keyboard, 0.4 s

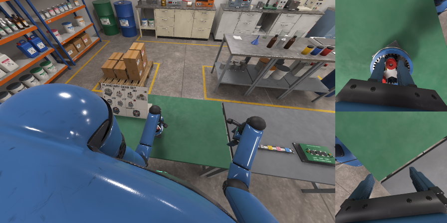R 424 698 288, -2 100 8, 55 -6 84, 94. L -81 797 419, -1 100 0, -78 -1 -62, 34. Base. Camera 907, 0 81 59, 100 0 0

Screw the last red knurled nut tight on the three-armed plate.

L> q2
